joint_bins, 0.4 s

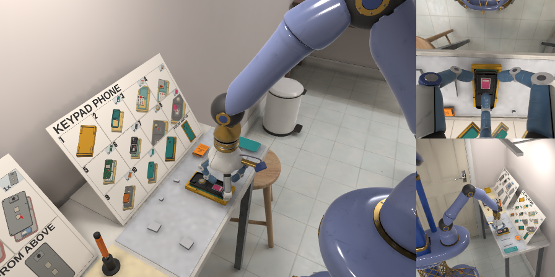R joints 3 34 8 113 -8 33 -51, 484 28 841, 0 0 -100, 47 88 0, 47, tips 0 -31 133, 27 16 133, -27 16 133. Torso joints 524. Base. Camera 264 512 1467, 37 -66 -65, -88 -48 -1

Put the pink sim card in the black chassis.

130 134 129 115 127 135 124 85 128 128 128 128 128 128 128 128 128 128 128 128 128
